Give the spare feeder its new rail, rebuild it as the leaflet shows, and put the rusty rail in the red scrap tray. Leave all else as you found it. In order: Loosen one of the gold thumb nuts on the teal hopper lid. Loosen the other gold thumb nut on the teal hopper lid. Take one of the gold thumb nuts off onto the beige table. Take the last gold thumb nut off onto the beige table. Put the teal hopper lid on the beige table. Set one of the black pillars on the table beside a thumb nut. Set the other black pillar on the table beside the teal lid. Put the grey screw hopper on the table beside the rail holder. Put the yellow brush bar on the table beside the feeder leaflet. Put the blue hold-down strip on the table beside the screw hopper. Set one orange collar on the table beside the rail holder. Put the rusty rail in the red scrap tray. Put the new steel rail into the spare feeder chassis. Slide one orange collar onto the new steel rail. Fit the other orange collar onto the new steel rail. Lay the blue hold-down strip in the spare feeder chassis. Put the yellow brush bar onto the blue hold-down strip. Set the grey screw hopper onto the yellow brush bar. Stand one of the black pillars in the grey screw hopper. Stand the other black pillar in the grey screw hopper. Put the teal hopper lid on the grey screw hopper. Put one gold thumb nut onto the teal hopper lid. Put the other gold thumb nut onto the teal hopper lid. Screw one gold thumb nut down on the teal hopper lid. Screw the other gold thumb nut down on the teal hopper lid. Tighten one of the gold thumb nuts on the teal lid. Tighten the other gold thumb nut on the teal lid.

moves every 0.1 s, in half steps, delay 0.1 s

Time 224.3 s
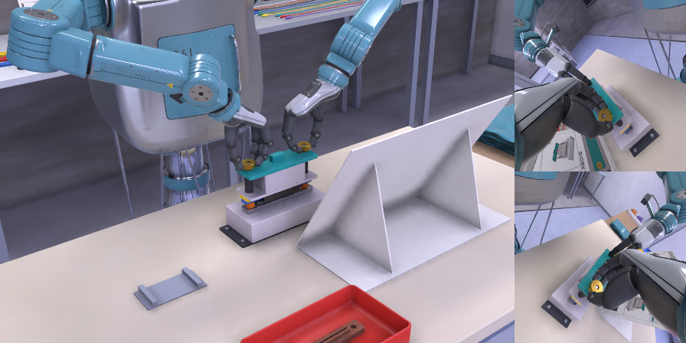C527 R493638541499600499586501552022t516527624i524564625m506565625e407564519 L522638561500600500594500535023t515474624i524436625m507436626e572572628

R501500496500552500500 L500500502500552500500t501486496i499507498
R500500498500548500500e499480502 L500500502500550500500t501488497i499506498m499508497
R500500500500552500500 L500500500500554498500t500490497i499505498m500507497
R500502498498566500500e475566490 L502500500500566498500t501488497i499506498m500508497
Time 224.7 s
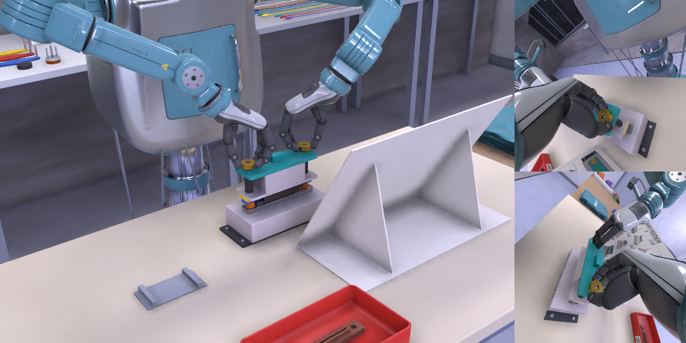C527 R493638541499600501599500515022t515527624i524564626m506565625e407558520 L522638561499600500600501495023t514474624i523436625m506437626e568575620

R501500496498580500500e487588491 L502500501500580500500t500489497i499505498m500507497e454502440
R500500494500594500500 L502500501500592500500t500490498i500505499
R501500496500606500500 L502500501500602498500
R499500496500612498500e583530508 L502500500500608498500e430494437
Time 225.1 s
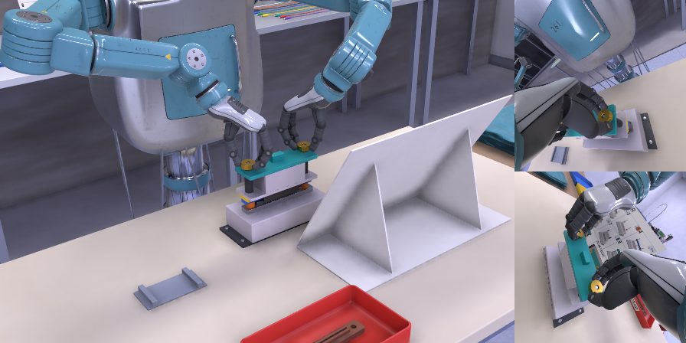C527 R493638541499600501589501455022t515527624i525564626m507565625e410573519 L522638561499600500579500438023t514474624i524436625m506437626e557576607

R499500496498614500500e601518516 L502500500500612498500
R499500496498588500500e585506518 L502500500501588498500
R500500498498544500500 L502500500502544500500
Lm500506498
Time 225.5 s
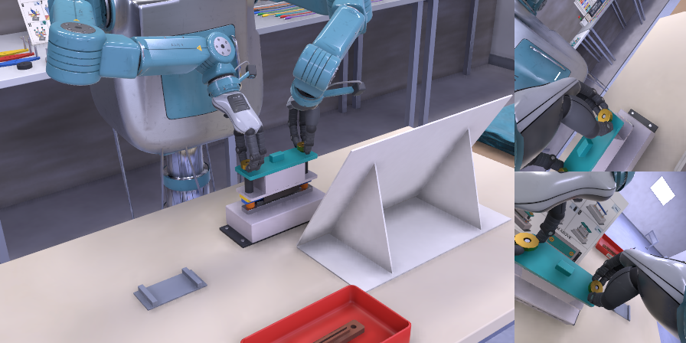C527 R493638541500600500540500408022t515527624i524563626m506565625e426575521 L522638561500600500521500402023t514474624i524437625m506437625e547574599

Lt501489497
Lt501487497i499506498m500507497
Rt501508498i499496499m500497499 Lt501494499i499503499m500504499
Rt501500500i500500501m500499500 Lt500501500i500500501m500501500
Rt500499500i500501500m500501500 Li500499500m500499500
Rt500499500i500502500m500502500 Lt500502500i500498500m500498500
Rt500499500i500502499m500503500 Lt500502500i500498499m500498499
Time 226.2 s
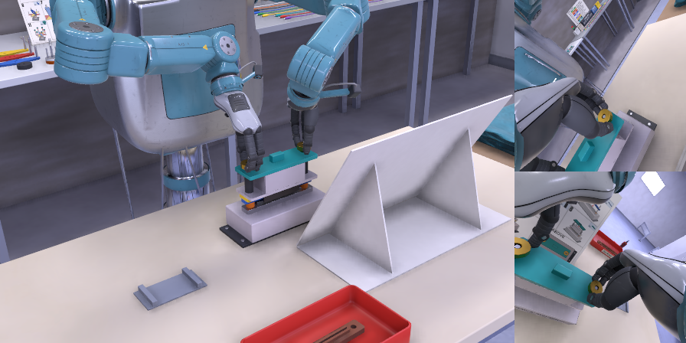C527 R493638541500600500538500407026t515524624i525564626m507566625e426575521 L522638561500600500519500402026t514476624i524436626m506435626e547574599

Rt500498500i500503500m500503500 Lt500503500i500497500m500497500
R500500500500476500500t500494500i500509500m500506500 L500500500500476500500t500506500i500492500m500490499
R500500500500430500500t500494500 L498500500498430499500t501503500m500492500
R500500500500398500500t500497500m500504500e409474484 L498500500498398499500e559506545
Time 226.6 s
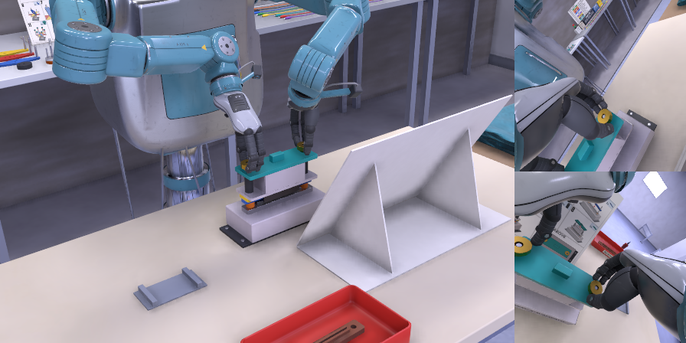C527 R493638541500600500550500413034t515521624i525570626m507570625e420574520 L522638561500600500533500405036t514480624i524430625m506429625e550575601

R498500500500388500500 L498500500500388500500
R500498502500394500500t500501500m500501500 L500500498500396502500e563500562
R500498502502408500500i499500499e459454500 L500500500500408502500
R500500500502418500500 L500500500500418502500
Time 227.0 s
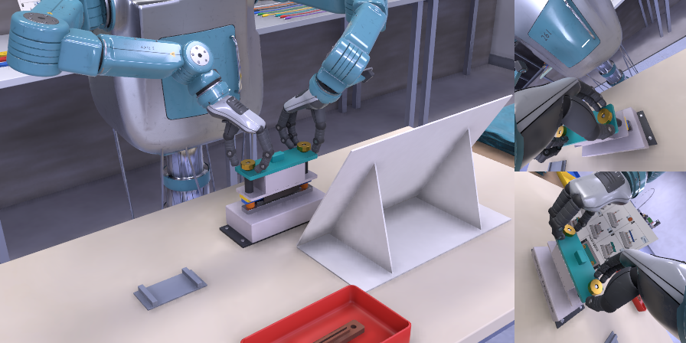C527 R493639541499600499596501473040t515519624i525574626m507573625e406567519 L522638561501600500589499455039t515481624i524427625m506426625e563575613

R500498498502428500500 L498500500499428502500e541492556
R501498498502438500500 L498498500499438502500
R501498498500444498500 L500498500499444502500
R502500500500446498500e508514498 L500502500500446500500
